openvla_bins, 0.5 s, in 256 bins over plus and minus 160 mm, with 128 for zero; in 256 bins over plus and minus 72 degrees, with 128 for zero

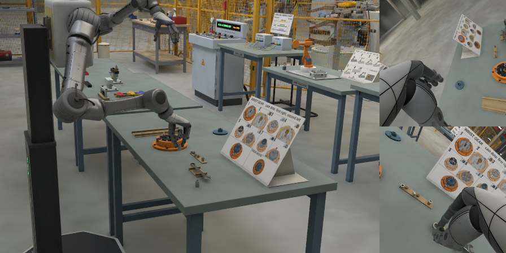R -42 73 2015, 0 96 28, 93 -10 35, 3, tips 16 36 134, 17 62 136, 7 48 70, -11 45 62. L -133 -457 2547, -2 96 28, -89 -15 43, 104, tips 9 10 133, 25 -112 135, 6 -113 135, -11 -113 131. Base. Camera 743, 2 -96 -28

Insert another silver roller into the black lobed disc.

104 96 213 129 87 116 1 128 128 128 128 128 128 128 128 128 128 128 128 128 128 128 128 128 128 255 128 128 128 128 128 128 128 128 128 128 128 128 128 128 128
